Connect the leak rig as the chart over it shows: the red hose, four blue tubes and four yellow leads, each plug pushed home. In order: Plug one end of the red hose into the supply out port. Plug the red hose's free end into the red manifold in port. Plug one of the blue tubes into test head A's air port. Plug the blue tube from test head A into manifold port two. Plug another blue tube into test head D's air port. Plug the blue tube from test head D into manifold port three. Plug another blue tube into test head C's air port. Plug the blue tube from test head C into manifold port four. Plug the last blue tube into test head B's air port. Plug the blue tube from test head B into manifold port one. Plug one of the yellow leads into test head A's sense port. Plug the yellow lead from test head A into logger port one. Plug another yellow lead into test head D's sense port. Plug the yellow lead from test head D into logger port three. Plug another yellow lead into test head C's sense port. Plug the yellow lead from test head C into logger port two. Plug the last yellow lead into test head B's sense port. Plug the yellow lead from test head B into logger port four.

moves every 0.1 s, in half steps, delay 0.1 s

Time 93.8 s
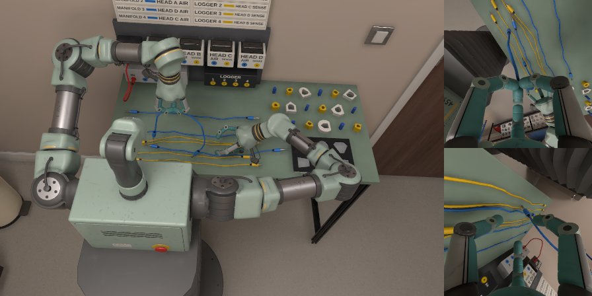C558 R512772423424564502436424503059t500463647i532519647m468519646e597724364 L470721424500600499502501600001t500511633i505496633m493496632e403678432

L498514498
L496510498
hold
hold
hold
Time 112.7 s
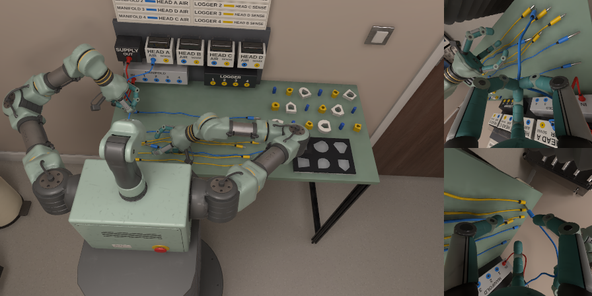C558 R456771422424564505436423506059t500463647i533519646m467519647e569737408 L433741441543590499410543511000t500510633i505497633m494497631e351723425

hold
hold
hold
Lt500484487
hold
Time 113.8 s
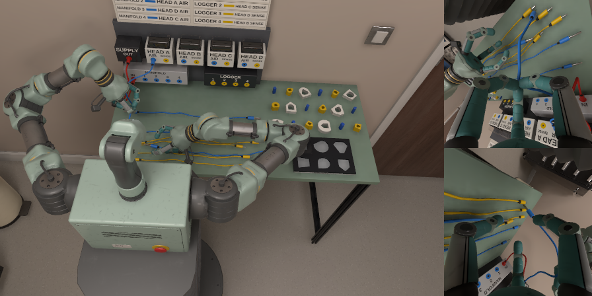C558 R456771422424564505436423506059t500463647i533519646m467519647e569737408 L433741440543590499410542511000t500510633i505497633m494497631e351723425

hold
hold
hold
hold
hold
hold
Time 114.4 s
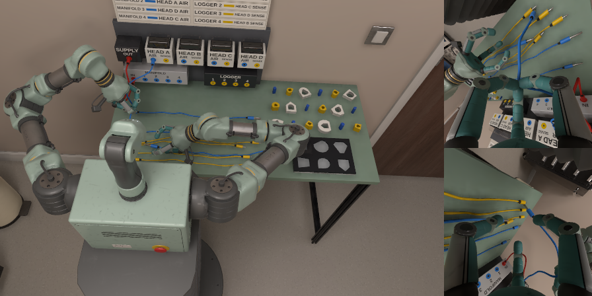C558 R456771422424564505436423506059t500463647i533519646m467519647e569737408 L434741440543590499410543511000t500510633i505497633m494497631e352723425

R474504497493504489500t500505500i496498500m504497500
R449510495486508477500
R427514496481510470500t500505500i496498500m504497500
R423518494478512468500t500505500i496498500m505498500
R425516496481510472500i496498500m504498500
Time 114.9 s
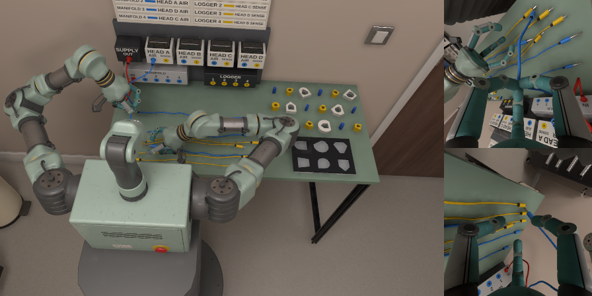C558 R449773421431572503429431513050t500468647i529517646m471516647e559735418 L434741440542591499410542511000t500510633i505497633m494497631e352723425

R431516495483508476500t500501500i499500500m502499500
R436514499488506481500t500505499i494497499m506496498
R438514503491506487500t500501500i498499500m501500500
R440512506495504492500
R447510508m498501501
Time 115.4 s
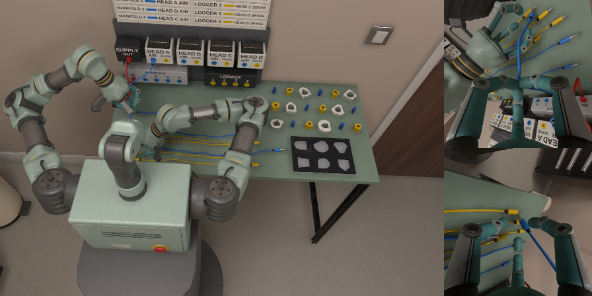C558 R434777421444583497419447525038t500473646i524514646m477513646e536728430 L434741440543590499410543511000t500510633i505497633m494497631e352723425

R464506506t500499500
Rt500499500
hold
Rt500504500i497498500m504498500
Rt500505500
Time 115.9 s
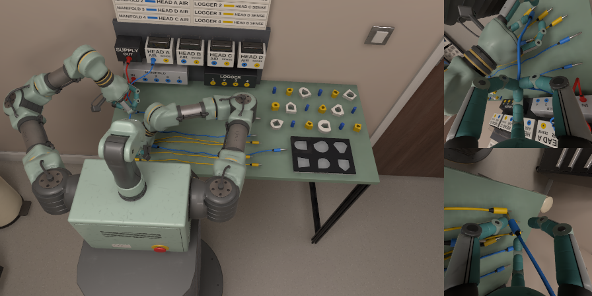C558 R426779423445584497419448527041t500472647i524514646m475514647e528729433 L434741440543590499410543511000t500510633i505497633m494497631e352723425

Rt500505500i497498500m505497500
Rt500505500i497498500m505497500
Rt500505500i497498501m505497500
Rt500505500i497498500m505497500
Rt500505500i496498500m505497500
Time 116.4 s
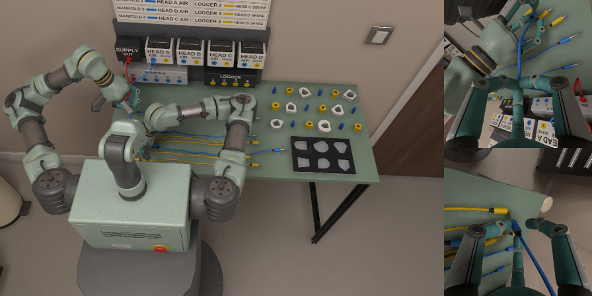C558 R426779423445584497419448527027t500479647i520512646m482510647e528729432 L434741440543590499410543511000t500510633i505497633m494497631e352723425

Rt500505500i495497500m505497500
Rt500505500m505497500
Rt500505500i496497500m505497500
Rt500505500i495497500m505497500
Rt500501499i498499499m503499498
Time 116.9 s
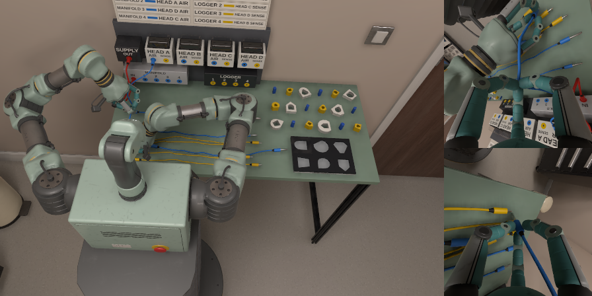C558 R426779423445584497419448527013t500487647i515508647m489507647e528729432 L434741440543590499410543511000t500510633i505497633m494497631e352723425

Rt500506496i491495495m509495494
Rt500512493i484491490m516491489
Rt500515492i481490488m519489487
Rm518490488
hold
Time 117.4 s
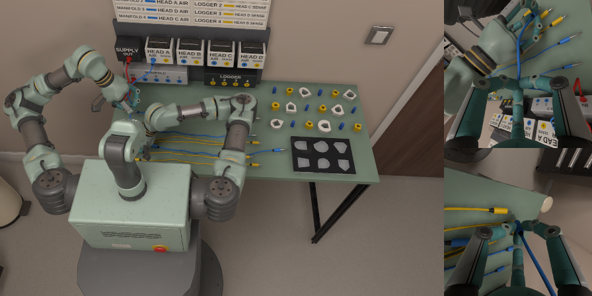C558 R426779423445584497419448527009t500489646i513507646m490505646e528729432 L434741440543590499410543511000t500510633i505497633m494497631e352723425

Rt500513493
Ri482490489
R504498498
hold
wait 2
R512480499509492489500 L488490497
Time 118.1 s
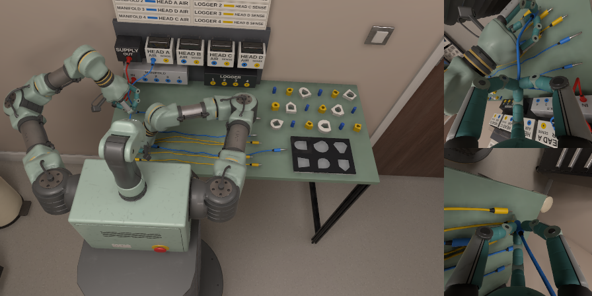C558 R427779423445584497419448527008t500489646i513507646m490505646e528729432 L434741440543590499410543511000t500510633i505497633m494497631e352723425

R522462502520484480500 L474484497i481512481m518510484
R528446503527478473500 L472480497t500493497i490506493m509505495
R531446505529476471500 L477484496t500515509i513493509m487492510
R531448507527476469500 L486486498t500530512i531483513m471483514
R533454511527476469500 L490490499t500535511i535480512m469482512
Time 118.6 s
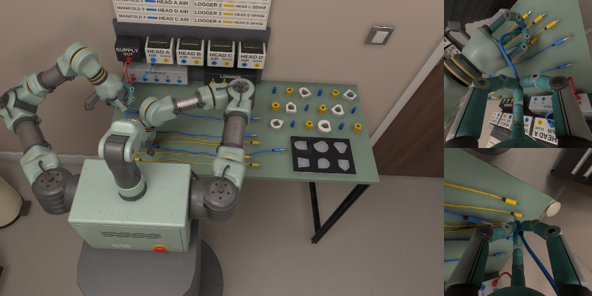C558 R432771424459591505409459508008t500489646i513507646m491505646e525714434 L429738440543590499410543511011t500517639i509494638m489494637e348721423

R532458513527476471500 L488490499t500521505i524486506m478487506
R530462513529476471500 L484488498t500508501i510494501
R524468516529476471500 L486472498
R520472518529476469500e461448492 L490452497
R515478525527478471500e461458492 L490426497
